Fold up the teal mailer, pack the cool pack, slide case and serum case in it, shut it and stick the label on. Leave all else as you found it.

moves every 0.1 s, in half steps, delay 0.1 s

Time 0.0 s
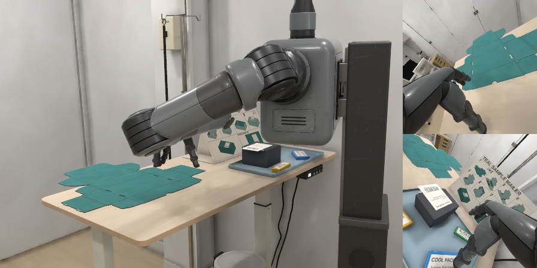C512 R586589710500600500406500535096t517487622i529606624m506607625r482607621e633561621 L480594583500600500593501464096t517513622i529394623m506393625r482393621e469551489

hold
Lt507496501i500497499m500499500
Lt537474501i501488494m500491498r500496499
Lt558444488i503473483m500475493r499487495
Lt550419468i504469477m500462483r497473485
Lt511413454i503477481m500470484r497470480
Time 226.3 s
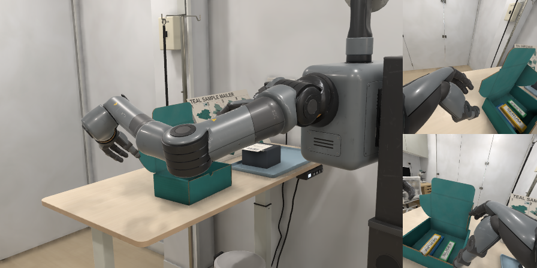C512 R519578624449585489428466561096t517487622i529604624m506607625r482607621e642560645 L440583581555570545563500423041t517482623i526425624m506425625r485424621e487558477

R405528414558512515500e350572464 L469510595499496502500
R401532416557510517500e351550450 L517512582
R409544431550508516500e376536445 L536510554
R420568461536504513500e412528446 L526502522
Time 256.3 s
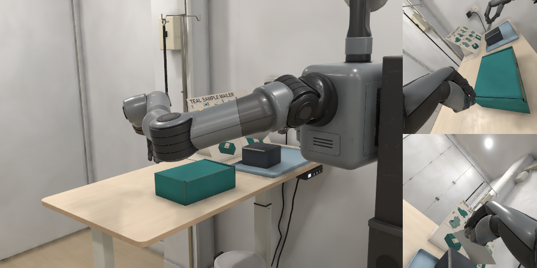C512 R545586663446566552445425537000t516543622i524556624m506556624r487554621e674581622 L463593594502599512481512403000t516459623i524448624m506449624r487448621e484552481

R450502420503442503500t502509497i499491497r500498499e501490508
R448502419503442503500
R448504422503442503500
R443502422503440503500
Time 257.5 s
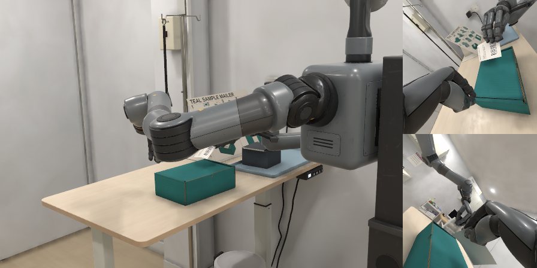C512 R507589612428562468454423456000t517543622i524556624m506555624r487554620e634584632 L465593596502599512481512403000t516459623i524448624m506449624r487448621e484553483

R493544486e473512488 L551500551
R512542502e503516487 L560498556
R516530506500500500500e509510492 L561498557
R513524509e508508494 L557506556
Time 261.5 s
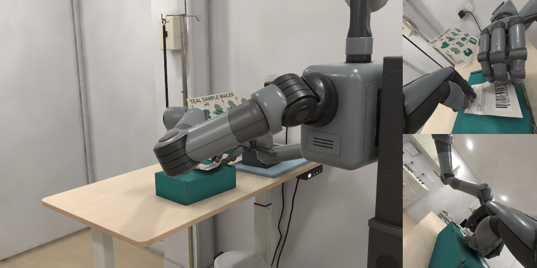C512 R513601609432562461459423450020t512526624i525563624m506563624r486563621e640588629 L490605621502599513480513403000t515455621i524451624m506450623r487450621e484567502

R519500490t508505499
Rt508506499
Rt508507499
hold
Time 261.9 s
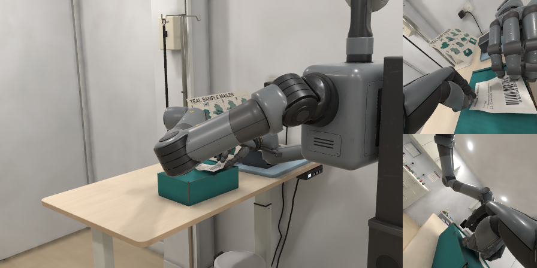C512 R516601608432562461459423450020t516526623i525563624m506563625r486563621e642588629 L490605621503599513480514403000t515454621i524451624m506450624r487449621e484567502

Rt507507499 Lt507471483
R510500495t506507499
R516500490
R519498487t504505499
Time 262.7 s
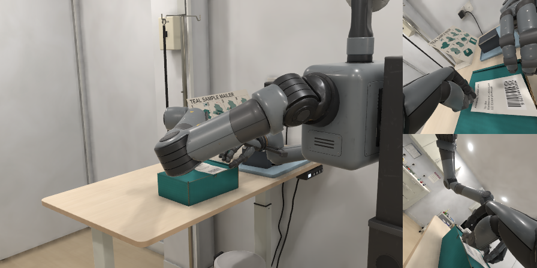C512 R520601605432562460459423450015t518532623i525563624m506563625r486563621e646588628 L490605621502599513480514403000t515454621i524451624m506450624r487449621e484567502

hold
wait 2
R493504502
R493506502
hold
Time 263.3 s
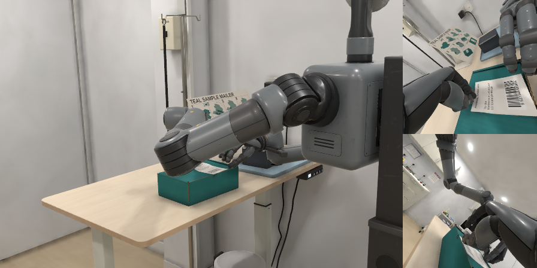C512 R520601605432562460459423450016t517531624i525563624m506563625r486563621e645589628 L490605621502599514480514403000t515454621i524451624m506450624r487449621e484567502

hold
R527486521 L494512498
R560472538 L497504497
R572466542 L512500495497498500500
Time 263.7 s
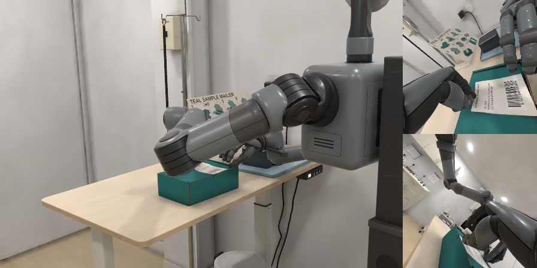C512 R524599608432562460459423450016t517531624i525563624m506563625r486563621e652586629 L489605621503599513480513403000t515454621i524450624m506449624r487449621e484567502

R570464541498502499500 L528500492
R571462540497508495500 L525508492
R571466540496518489500 L518516491i498522489m500511494r500504500
R569474543493534481500 L528518479
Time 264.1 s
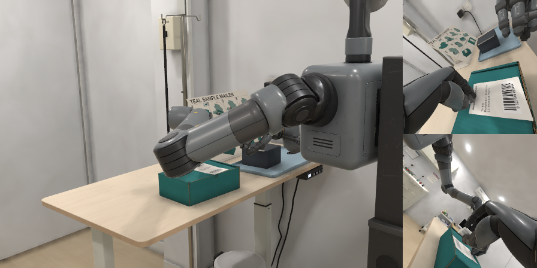C512 R540591617432563463454424454016t517531624i525563624m506563625r486563621e669577629 L493605620502599513481513403000t515454621i524450624m506449624r487449621e485568501

R562482542489544475500 L543518465i498521489
R551488533491540477500 L549518458t507474486i498519490m500510495
R537490524494532482500 L548518456t505481490i499514493m500507497
R518496513498518490500 L548518456t503488494i499509496m500505498
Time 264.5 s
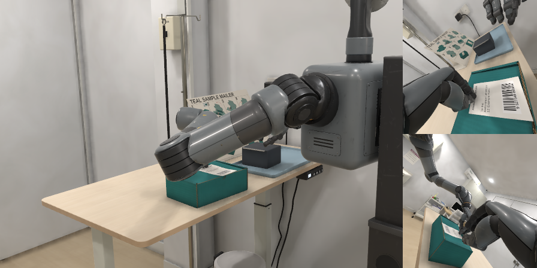C512 R553587626435573479431432475016t517531624i525563624m506563625r486563621e686563624 L502605613502599514481514403000t515454621i524451624m506449624r487452621e486568493

R502500504 L543518455t502496497i500505498m500502499
L525518455t502494497i499506498m500503499
L502518457t504480490i499514494m500507497
L477518478t506470483i498521489m500511494
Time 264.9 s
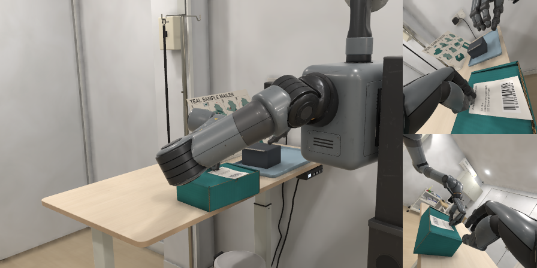C512 R555587627436574482429433479016t517531624i525563624m506563625r486563621e687562624 L509605605502599514481514403000t515456621i524450625m506448624r487452621e488567485

L456518502m500511495
L445518521t507472484i499519489r500496500
L443516536m500510495
L445516540t507472485m500510495
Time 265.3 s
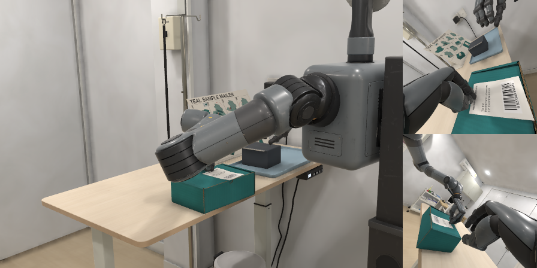C512 R555587627436574482429433479016t517531624i525563624m506563625r486563621e687562624 L501605606502599513481513403000t514454620i524452624m506450624r487451621e486565489

L449516541
L459516542t507475486i499516492m500509496
L474516546t506483491i499512495m500506498
R497502503 L498516548t505490494i499507497m500503499
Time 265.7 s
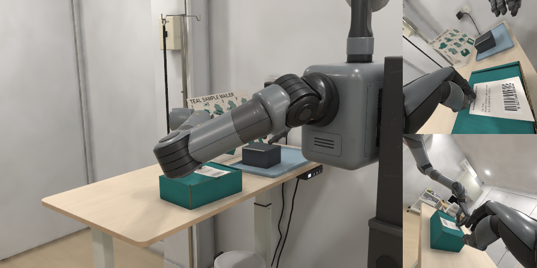C512 R555587627436574482429433479016t517531624i525563624m506563625r486563621e686562624 L493605615502599513481513403000t514453620i524451624m506449624r487449621e485567498

L524518546t504498498i500503499m500501501
L541518529t503505500i500497501m500498502
L549518507t502504500m500497502
L551518483t502504500i500496501m500496502
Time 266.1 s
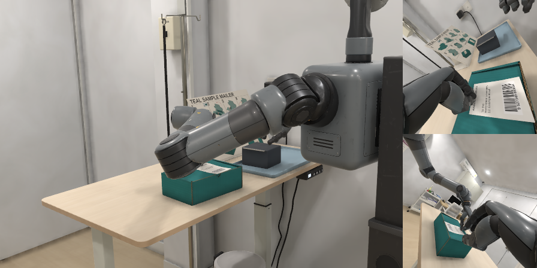C512 R555587627436574482429433479016t517531624i525563624m506563625r486563621e687562624 L497605622502599513481513403000t515458620i524451624m506450624r487449621e486570504

L550518466i500498501m500497502r500504500
L548518456
L549518455t501495498i500503499m500502500
L549518455t503481492i499511495m500507497
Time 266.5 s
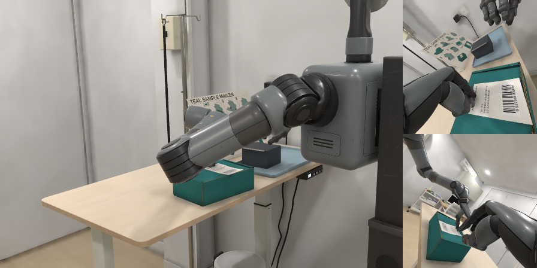C512 R555587627436574482429433479016t517531624i525563624m506563625r486563621e687562624 L508605616501599514481514403000t516461620i524449625m506448625r487452621e487571497

L545518459t505470484i499518491m500510495
L528518474t504477489i499514494m500508497
Lt503487493i499509496m500505498
Lt502495497i500504499m500503499
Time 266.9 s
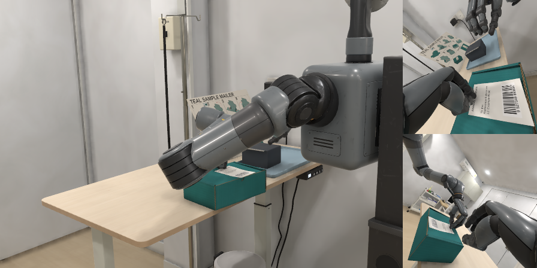C512 R555587627436574482429433479016t517531624i525563624m506563625r486563621e687562624 L515605610502599514481514403000t515455619i524451624m506450624r487452621e488572493

Lt501502500i500499501m500500501
Lt500506501i500496501m500499501
hold
R500500500
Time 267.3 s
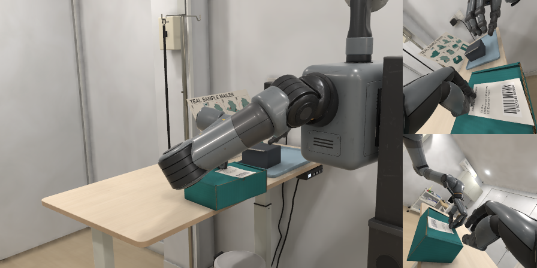C512 R555587627436574482429433479016t517531624i525563624m506563625r486563621e687562624 L515605610501599514481514403000t515461619i524450625m506450624r487452621e488572493

R501498498
Lt502487496i500505498m500503500
Lt505474489i499514493m500507497
Lt506468484i499518490m500510495
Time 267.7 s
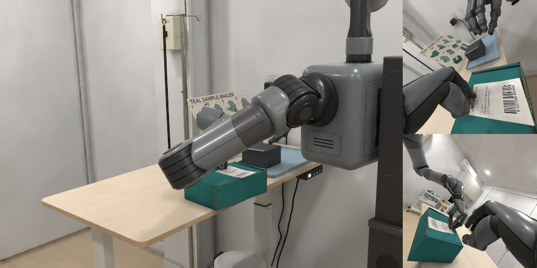C512 R555587627436574482429433479016t517531624i525563624m506563625r486563621e687562624 L515605610501599514481514403000t515460619i524452624m506450623r487452621e488572493

Lt507470485
R492502506503516500500t500505500i500497501m500495500r500495500 L500516497t507471486
R479504516506542500500 L496520505i499519490
R472504521507560501500t500505500i500496500m500495500r500494500 L488520514t507473486
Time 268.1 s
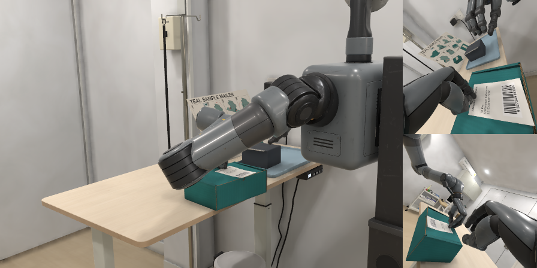C512 R554587628434575489427433485012t517533624i525562625m506561625r486561621e688563622 L515605610502599513481514403000t514454619i524452624m506450624r487452621e488572494

R468504522509566502500t500505500i499494500m500495500r501494500 L481520526i499517490r500496500
R464504527512568502500t500505500i499494500m500495500r500494500e469518521 L472522536t506475487i499515492m500508496
R463504531512568502500t500505500i499494500m500495500r500495500 L468522544t505482491i499510494m500506497
R456504536508566496500t500501499i500498499m500499499 L467522545t503490495i499506497m500503499
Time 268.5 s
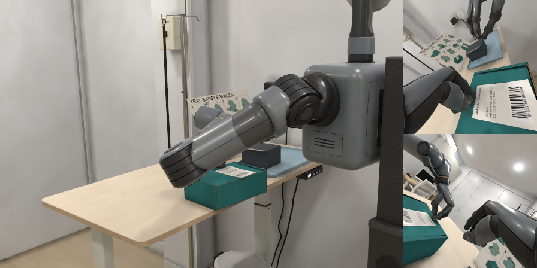C512 R547587634437572527429432517000t517539624i524555625m506554625r487553621e682569625 L512605615502599513481513403000t514454620i524452623m506449624r487449621e487572500

R444504539503562484500t501510496i499493497m500497498 L467524542t502498498i500500501m500502500
R436504535493536471500t503523490i499486494m500493497 L468526541t502505501i500494503m500500501
R439502529480498459500t505533483i498480491m500490496 L469526542t501506501i500495502
R450496525471470457500t504526488i499483493m500493497 L475522542i500495502
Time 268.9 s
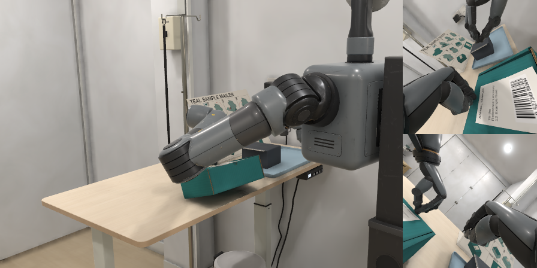C512 R537588642460581544429443541000t516544622i524553624m506551623r487551621e658576635 L505606624503599513481513403000t514458620i524452624m506448625r487449621e487572508

R462490520468458460500t503516492i499488495m500496498 L480512538
R469490515469456463500t502508496i499493497m500498499 L484502531
R467490514469456466500t501500499i500497499m500500501 L487496518t502489496i500506497m500504497
R469490508474462472500t500498500i500499500m500501501 L494500508t504475489i499515492m500508495
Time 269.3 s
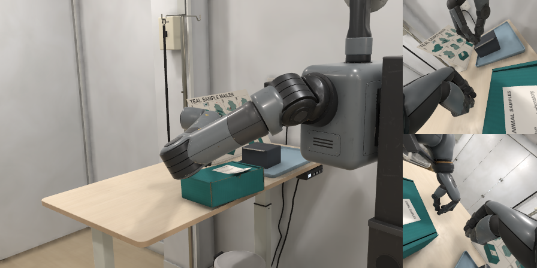C512 R529588646480597514406477526000t516544622i524553625m506551624r487551621e649557646 L501608632503599512481512403000t514461620i524448625m506448626r487449621e487572514

R482490503485480487500 Lt505470485i499518490m500510494
Ri500499500 Lt504480490i499512494m500507496
Lt503489495i499507497m500505497
R503498500500500500500 L501498498t502497499i500502500m500503499
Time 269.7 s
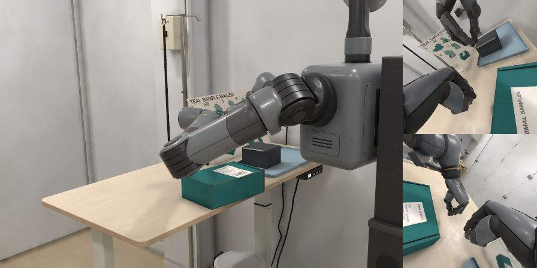C512 R526586646488599502402488515000t516542622i524553625m506552625r487551621e645553647 L501608633503599512481512403000t514454619i524451623m506448625r487449621e487572514

Ri500499499 Lt501504501i500498501m500501500
Rm500499499 Lt500506501i500498501m500500501
Lt500505501
L500498500
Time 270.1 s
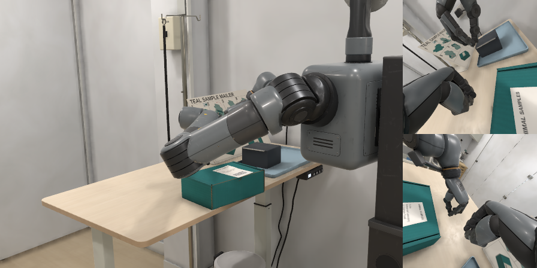C512 R526586646488599502402488515000t516542622i524553625m506552624r487551621e645553647 L500608633503599512481512403000t514458620i524448625m506447626r487449621e487572514

R510506485499490510500t500497500i500502500m500503500r500504500 L498468487510506498500t501505502i500497501m500497500r500496500
R519516466499480523500t500488501i501512501m500512501r499511500 L491430471521512494500t501513502i501487501m500488500r499492500e483474446
R525520455498476527500t500480501i502519501m500517501r499515500 L481440436525516492500t501519502i502481500m500486499r498481501
R526520454497474529500t501482501i502517500m500513500r498517500 L470472406525516489500t501516501i502482499m500483499r499486500
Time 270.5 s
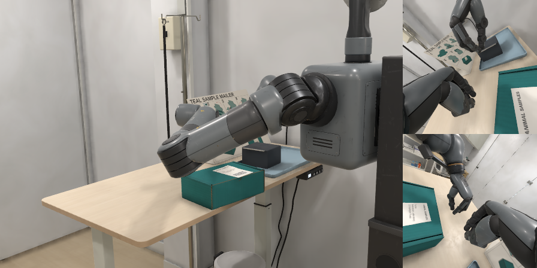C512 R528589641478597500403478505008t516535623i525560625m506559625r486558621e654556645 L499598628506597522476523406011t515468622i525440626m506440626r487443621e485568503

R523522454498474530500m500511500r499512500 L464494391525516489500i501489499r499491499
R523524454499474528500 L461500388523516491500t501504501r499494499
R523528457498474527500i500501500 L461500391523516491500t500501501i500499500
R523538457496474526500 L464502394522516490500e547512411
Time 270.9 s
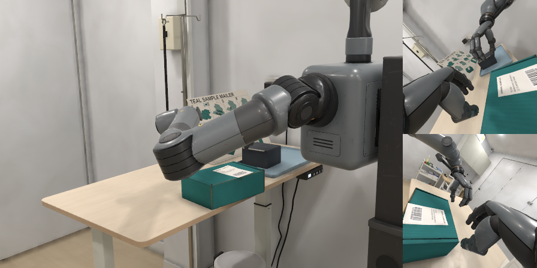C512 R533593631458590492411457486036t517521623i526573625m506572625r485573621e665557641 L491596605516591538467541415038t516481623i526426625m506427625r485429621e489563477

R518548463497484519500 L481524405516512493500t501499501i500501500
R512558473498492509500 L502554420512508495500t501499500i500501499m500501500
R503552479 L516556450505506497500
R493534484 L521544481
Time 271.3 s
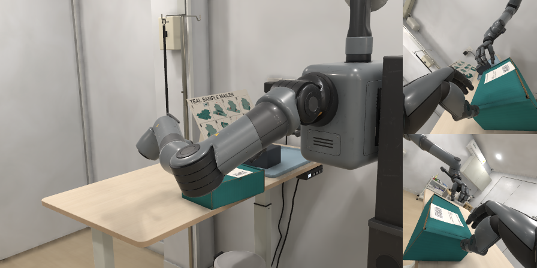C512 R536604623449585486418447477037t517520623i526573625m506573625r485573621e667559639 L489603586523585548463553424036t517480624i526427625m506427625r485427621e500569464

R486518486 L523526504
R485510487 L521512513
R483504496 L507504514
R482500506500498500500 L494502510501498498500
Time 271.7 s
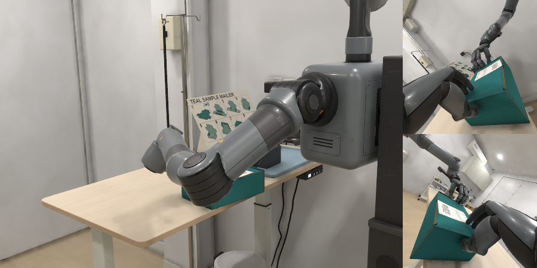C512 R533608620449585485418447477039t516518623i526573625m506573625r485573621e664566638 L493608587523585547462553424038t516481623i526427624m506427625r485427621e500571465

R472502518500496500500t501504501 L482502519501496498500
R460504532500496500500t502505500 L471504528500494500500t501497500e485504524
R455504541500494500500t502506500e446464530 L464504533500494500500t501496500e481504528
R455504541500494500500e450490518 L464504533501494498500t501495500
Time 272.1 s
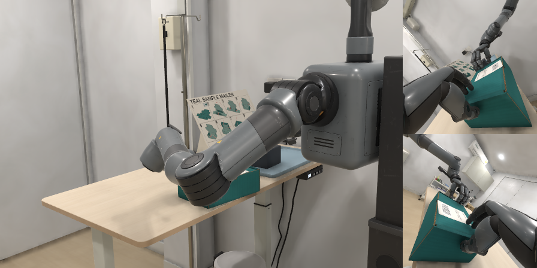C512 R527608625450585485419448475039t516518624i526573625m506573625r485573621e655559644 L488608591521585548464553423039t516483623i526427624m506427625r485427621e497571469

R455500538499494502500t502506500 L467504532501494498500t502494500
R456500533499494502500 L468502531500494500500
R456500533500494500500 L468502531500494500500t502494500
R456502533500496500500 L468504531501494498500
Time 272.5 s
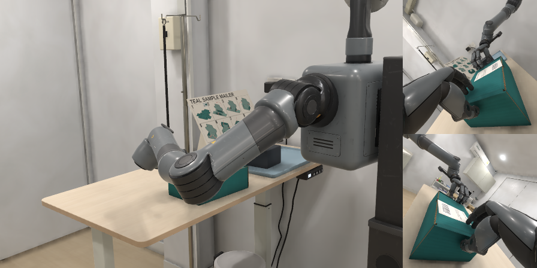C512 R518608634450585482420447471038t516519624i526573625m506573625r485573621e646564644 L481608598519585549468553421038t516482624i526427624m506427625r485427621e495573476

R464502527499496502500t502507499 L475504526501494498500t502493500
R476500516 L484502518
R485500505 L494502510
Lt503493499
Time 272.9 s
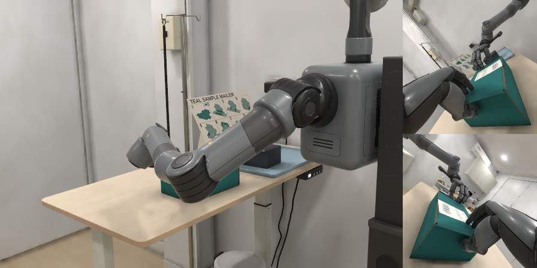C512 R512608639451585481421447469037t516520624i526573625m506573625r485573621e640567643 L475608602518585549470553421037t516481624i526427624m506427625r485427621e493574480

Rt502507499
Lt503493499
R497500497t502505500i500498500m500498500r500498500 Lt503493499
R502498501t501502500i499494500m500494500r500494500 L500502500
R508494506t501501500 L497502495t503493499
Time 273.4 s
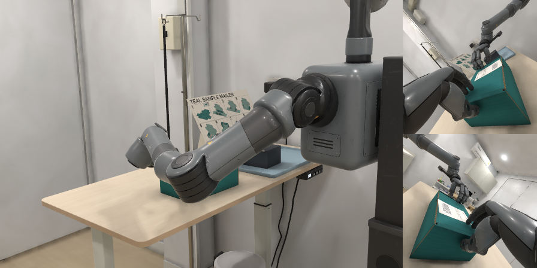C512 R512608639451585481421447469037t516519624i526572625m506572625r485572621e640567643 L475608602518585550470553421036t517480624i526427624m506427625r485427621e494574480

R509478508501508493500i499494500m500494500r501494500e510458516 L497506495
R506460505503516481500i499494500m500494500r501494500 L498510496
R497456497504522477500i499494500m500494500r501494500 L498512496t500498500
R489464485504522477500i499494500m500494500r501494500e487442515 L500516497t500499500
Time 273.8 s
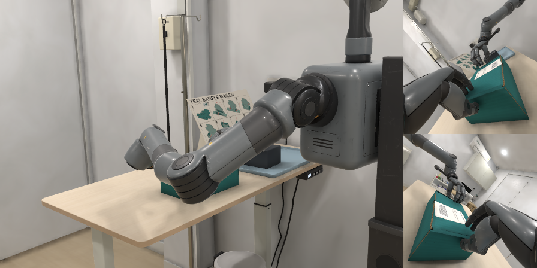C512 R513602641457589486414455475028t517520624i525564625m506564625r486564621e640553648 L474609601518585550470553421032t519475623i526427624m506426625r485427621e494575479

R477474478502524476500i499494500m500494500r501494500e477496502 L500518500t499501500
R462488468502528473500i499494500m500494500r501494500e451524495 Lt499503500
R450498463503530471500i499493500m500494500r501494500 L500516500t499504501m500503500
R444504461506532471500i499493499m500494499r501494499 Lt499504500m500504500
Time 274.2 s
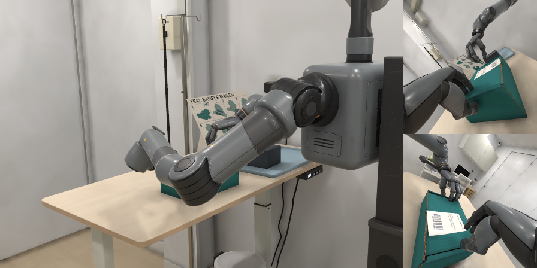C512 R508598635474596495404473492020t517520624i524557625m506557625r487556621e630554647 L474609601518584551470554422034t518476623i526427624m506425624r485427621e495576479

R447512460505528475500t500510499i500495498m500497499 Lt499503500
R458530469503516487500t500504500i500498500m500498500r500498500 Lm500505500
R472536481502506494500t500508500m500499500
R488524492t500506500 Lm500507500
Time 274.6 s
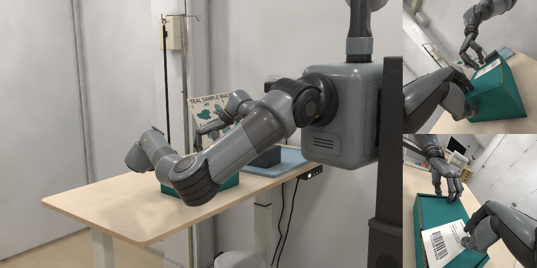C512 R498602627488599501401488508010t517526623i524552625m506552625r487552621e616558644 L474609601518584552470555422038t517479623i526427624m506424624r485427621e495576479

R497512500t500507500i500499499m500499500
R499518502t500506500 Lm500507500
R503522497t500506500 Lm500507500
R516520487t500506500
